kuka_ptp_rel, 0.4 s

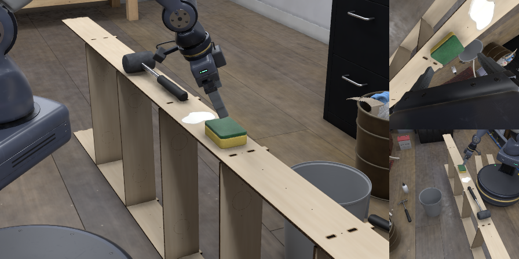R joints 45 43 106 24 8 -3, 399 -321 598, 33 -25 -91, 87 45 19, 110. Torso joints 261. Camera -762 -752 1078, 84 36 -41, 38 -92 -1

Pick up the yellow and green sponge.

PTP_REL {A1 -1.11, A2 3.50, A3 2.49, A4 -19.23, A5 -12.36, A6 5.51}
